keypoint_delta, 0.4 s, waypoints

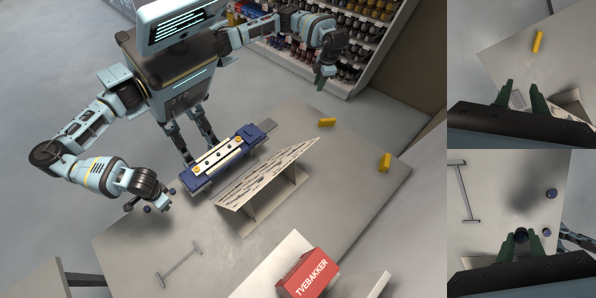R -283 754 260, 0 100 0, -77 0 64, 28. L 391 640 764, 1 100 1, 4 1 -100, 36. Base. Camera 887, -6 83 56, 100 7 0

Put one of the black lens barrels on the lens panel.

R558446553482500535517500468 L500500500 B500500500
